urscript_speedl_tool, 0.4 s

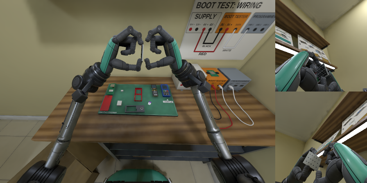R 19 116 292, -100 -1 -1, 1 -96 27, 28, tips 16 17 107, 16 77 108, 6 43 74, -10 40 66, -21 39 60. L 18 109 265, 100 2 9, 0 97 -24, 21, tips 17 -21 107, 17 -71 108, 6 -44 69, -10 -41 61, -22 -40 55. Base. Head 0 36. Camera 454, 0 72 70, 100 0 0

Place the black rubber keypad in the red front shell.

speedl(in_tool([0.013, 0.002, 0.021, -0.04, -0.02, 0.00]), a=5) # right
rq_move(179) # right
set_thumb([0.000, 0.000, 0.000]) # right
set_index([0.000, 0.000, 0.000]) # right
set_middle([0.000, 0.000, 0.000]) # right
set_ring([0.000, 0.000, 0.000]) # right
set_little([0.000, 0.000, 0.000]) # right
speedl(in_tool([-0.001, -0.001, 0.000, 0.00, 0.00, 0.00]), a=5) # left
rq_move(208) # left
set_thumb([0.000, 0.000, 0.000]) # left
set_index([0.000, 0.000, 0.000]) # left
set_middle([0.000, 0.000, 0.000]) # left
set_ring([0.000, 0.000, 0.000]) # left
set_little([0.000, 0.000, 0.000]) # left
set_base([0.000, 0.000, 0.000])
set_head([0.00, 0.00])
